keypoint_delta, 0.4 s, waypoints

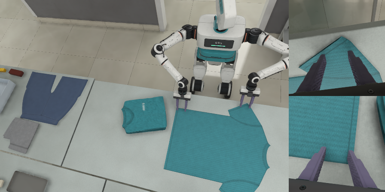R -4 1707 716, -10 91 -41, -97 0 25, 52. L 476 1707 708, -11 91 -41, 97 0 -25, 52. Base. Camera 2540, -16 88 44, 98 18 0

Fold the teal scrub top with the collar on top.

R500517500499500500499500500 L500517499500500500500500500 B500500500
